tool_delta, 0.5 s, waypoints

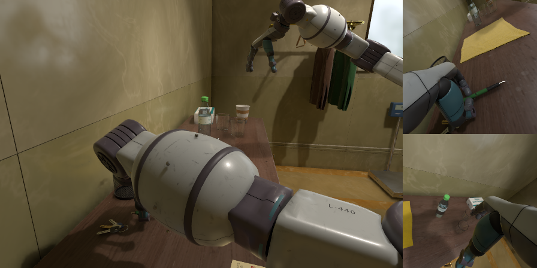R 259 30 1113, 0 100 0, -57 0 82, 119, tips 21 -14 152, 30 130 154, 6 130 155. L -142 374 548, 0 100 1, 20 1 -98, 0, tips 24 -40 133, 28 -63 135, 9 -54 80. Camera 387, 0 28 96, 100 0 0

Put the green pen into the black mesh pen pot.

R500500500 L492480425504478505501t501490496i501508496m500499499
